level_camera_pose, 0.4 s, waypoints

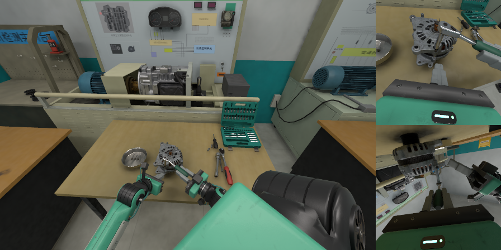R -35 586 400, -79 -7 61, -61 0 -79, 21. L -131 637 406, 35 57 74, 90 0 -43, 0. Camera 735, 0 61 79, 100 0 0
R491646350421493561439500421021 L467659352535557574590500457000

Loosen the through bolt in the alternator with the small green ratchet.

R491646350421494561439500421000
